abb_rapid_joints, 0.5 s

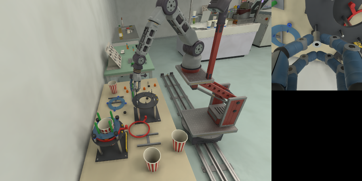R joints -20 34 115 0 15 -90, 762 198 224, 25 9 -96, -35 94 0, 9, tips 18 -12 146, 18 13 146, -18 5 144, -18 -6 144. Torso joints 501. Base. Camera 739 1102 830, 1 -83 -56, -99 6 -11
MoveAbsJ [-20.5,34.3,114.9,0.2,15.3,-90.1], vmax, fine, tool0;
g_MoveTo 9.1;
Set_thumb [18.4,-12.1,146.4];
Set_index [18.4,13.0,146.5];
Set_middle [-18.4,4.8,144.0];
Set_ring [-18.4,-6.1,143.7];
Set_torso [501.1];
Set_base [0.0,0.0,0.0];

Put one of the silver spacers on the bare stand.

MoveAbsJ [-20.5,35.7,115.0,0.3,13.8,-90.1], vmax, fine, tool0;
g_MoveTo 0.0;
Set_thumb [18.4,2.8,139.5];
Set_index [18.4,-9.0,136.5];
Set_middle [-18.4,-9.1,137.1];
Set_ring [-18.4,6.9,136.8];
